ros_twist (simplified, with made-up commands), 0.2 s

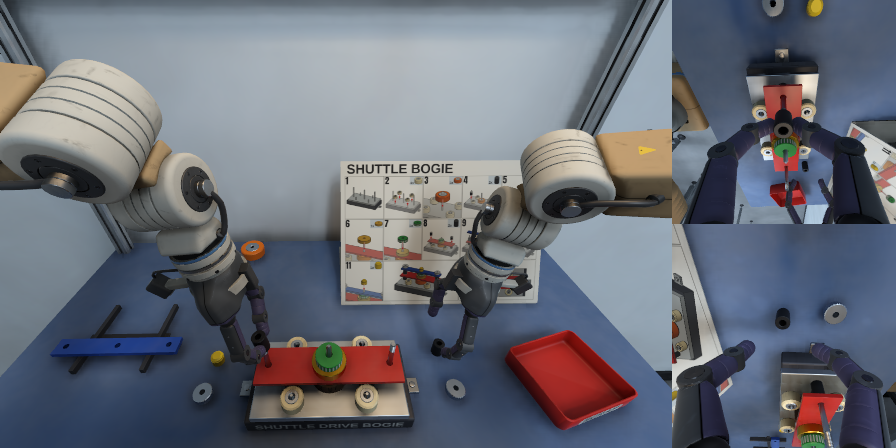R 405 -181 74, 1 20 -98, -100 -1 -1, 60, tips 0 -39 146, 0 38 146. L 344 101 145, 1 -21 -98, 100 2 1, 14, tips 0 15 146, 0 -15 146. Base. Camera 112 -2 506, 81 0 -59, -1 -100 0

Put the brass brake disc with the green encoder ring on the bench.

right_twist: {linear: {x: -0.033, y: 0.083, z: 0.191}, angular: {x: -0.10, y: 0.03, z: 0.00}}
right_gripper: {position: 0.062}
right_thumb: {thumb_x: 0.000, thumb_y: 0.000, thumb_z: 0.000}
right_index: {index_x: 0.000, index_y: 0.000, index_z: 0.000}
left_twist: {linear: {x: -0.023, y: 0.109, z: 0.100}, angular: {x: 0.00, y: 0.00, z: 0.00}}
left_gripper: {position: 0.000}
left_thumb: {thumb_x: 0.000, thumb_y: 0.027, thumb_z: 0.014}
left_index: {index_x: 0.000, index_y: -0.030, index_z: 0.021}
cmd_vel: {linear: {x: 0.000, y: 0.000}, angular: {z: 0.00}}
